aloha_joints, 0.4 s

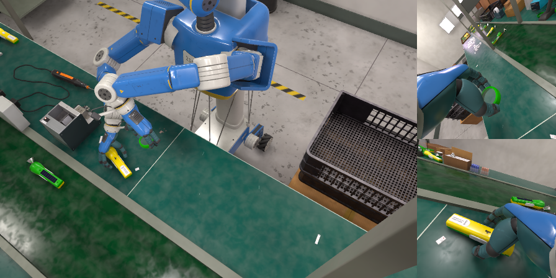R joints 35 49 -44 113 30 -66 84, 588 -112 783, 11 42 -90, 97 -25 0, 61, tips 15 9 124, 21 84 125, 4 85 126. L joints 129 38 -108 86 116 -107 149, 532 85 1063, 0 0 -100, 1 -100 0, 45, tips 16 -16 124, 21 -75 126, 4 -76 125. Torso joints 505. Base. Camera 839 637 2023, -39 -34 -86, -59 81 -5
[2.247, 0.656, -1.886, 1.506, 2.023, -1.873, 2.600, 0.47, 0.016, -0.016, 0.124, 0.021, -0.075, 0.126, 0.004, -0.076, 0.125, 0.615, 0.847, -0.762, 1.972, 0.519, -1.157, 1.473, 0.63, 0.015, 0.009, 0.124, 0.021, 0.084, 0.125, 0.004, 0.085, 0.126, 0.505, 0.000, 0.000, 0.000]

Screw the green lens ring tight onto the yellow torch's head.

[2.247, 0.656, -1.885, 1.506, 2.023, -1.873, 2.601, 0.31, 0.017, -0.037, 0.120, 0.020, -0.062, 0.123, 0.005, -0.067, 0.123, 0.618, 0.849, -0.764, 1.973, 0.524, -1.159, 1.466, 0.54, 0.015, 0.014, 0.124, 0.021, 0.079, 0.125, 0.004, 0.080, 0.126, 0.505, 0.000, 0.000, 0.000]
